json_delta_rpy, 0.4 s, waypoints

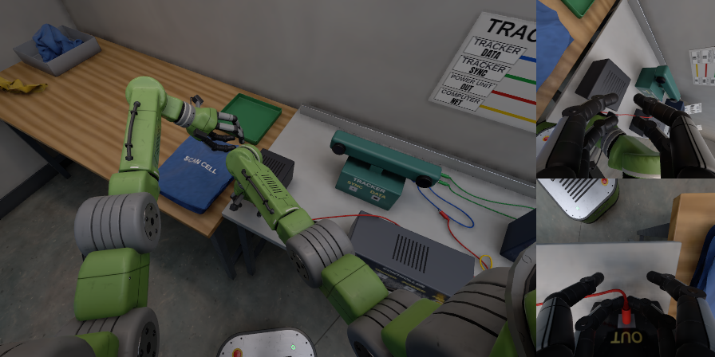R 542 3 890, 5 -3 -100, 57 82 0, 59, tips 18 -37 147, 18 38 147, -18 7 142, -18 -6 142. L 637 33 1116, 11 -70 -70, -4 -71 70, 20, tips 18 18 146, 18 -18 147, -18 -18 147, -18 18 147. Base. Head -6 55. Camera 103 -4 1667, 57 -6 -82, -11 -99 0

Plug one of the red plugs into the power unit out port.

{"right": {"position": {"x": 6.4, "y": -4.0, "z": 2.7}, "rotation": {"roll": 0.0, "pitch": -0.5, "yaw": -0.2}, "thumb": {"thumb_x": -0.1, "thumb_y": 0.1, "thumb_z": 0.2}, "index": {"index_x": 0.0, "index_y": 0.2, "index_z": 0.0}, "middle": {"middle_x": 0.0, "middle_y": 11.0, "middle_z": 1.0}, "ring": {"ring_x": 0.0, "ring_y": -11.0, "ring_z": 1.0}}, "left": {"position": {"x": 0.9, "y": -0.9, "z": -0.6}, "rotation": {"roll": 0.1, "pitch": 0.1, "yaw": 0.0}, "index": {"index_x": 0.0, "index_y": 0.7, "index_z": 0.0}, "middle": {"middle_x": 0.0, "middle_y": -0.3, "middle_z": -0.1}, "ring": {"ring_x": 0.0, "ring_y": -0.1, "ring_z": 0.0}}, "head": {"pan": 0.0, "tilt": -0.1}}
